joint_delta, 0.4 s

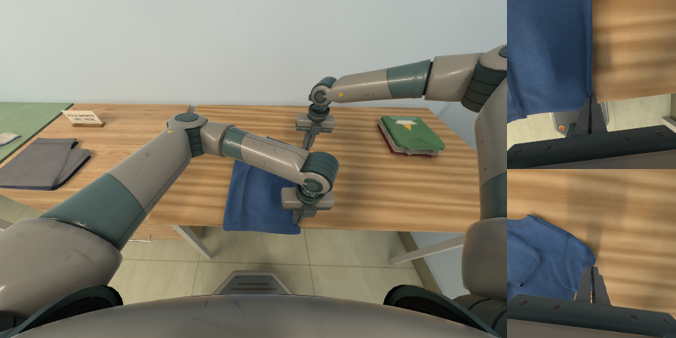R joints 104 34 -122 93 -79 66 -120, 648 -227 47, 0 0 -100, -11 -99 0, 4. L joints 77 -5 -93 115 76 -93 120, 348 -146 29, 1 -3 -100, -1 -100 3, 3. Torso joints 655. Base. Head 0 52. Camera 131 -3 573, 62 0 -79, 0 -100 0

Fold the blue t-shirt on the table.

R536423508483529558533496 L499569530585477530499498 T501 B500500500
